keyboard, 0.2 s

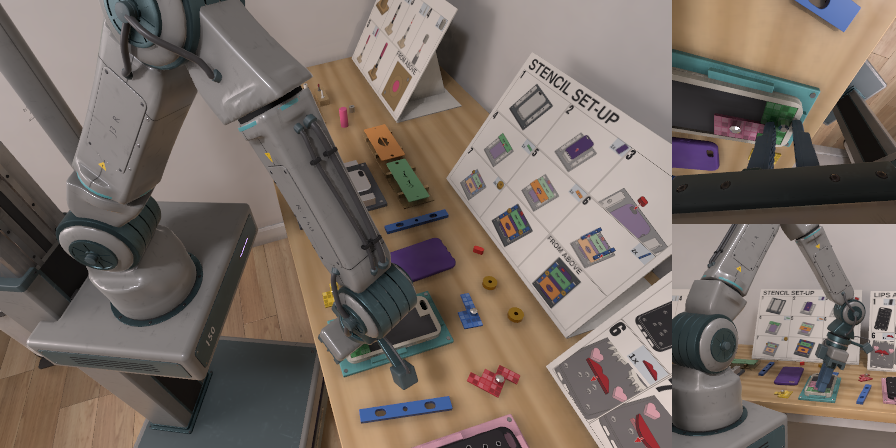R -44 607 315, -21 94 27, -79 0 -61, 18. Camera 644, -8 73 68, 99 11 0

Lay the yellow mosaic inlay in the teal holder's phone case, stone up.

> a1 r15 w2 q2 z8
